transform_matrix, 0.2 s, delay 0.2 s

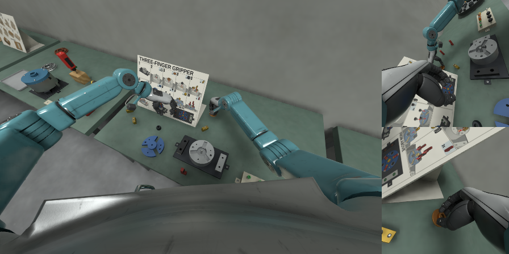R 570 -180 44, 0 0 -100, 99 17 0, 14, tips 15 32 125, 24 59 125, 7 62 125. L 483 81 174, 0 -1 -100, -16 99 0, 30, tips 15 -24 124, 24 -69 125, 6 -70 125. Base. Camera 96 -5 651, 53 -4 -85, -8 -100 0
right matrix: -0.171 0.985 0.004 0.570 0.985 0.171 -0.001 -0.180 -0.001 0.004 -1.000 0.044; gripper: 0.014; thumb: 0.015 0.032 0.125; index: 0.024 0.059 0.125; middle: 0.007 0.062 0.125
left matrix: -0.987 -0.164 0.000 0.483 -0.164 0.987 -0.005 0.081 0.001 -0.005 -1.000 0.174; gripper: 0.030; thumb: 0.015 -0.024 0.124; index: 0.024 -0.069 0.125; middle: 0.006 -0.070 0.125
base: 0.000 0.000 0.000

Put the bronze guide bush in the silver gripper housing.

right matrix: -0.201 0.980 0.000 0.560 0.980 0.201 0.000 -0.174 0.000 -0.001 -1.000 0.048; gripper: 0.000; thumb: 0.016 0.041 0.122; index: 0.023 0.055 0.124; middle: 0.006 0.059 0.124
left matrix: -0.987 -0.164 0.000 0.483 -0.164 0.987 -0.005 0.082 0.001 -0.005 -1.000 0.174; index: 0.024 -0.070 0.125
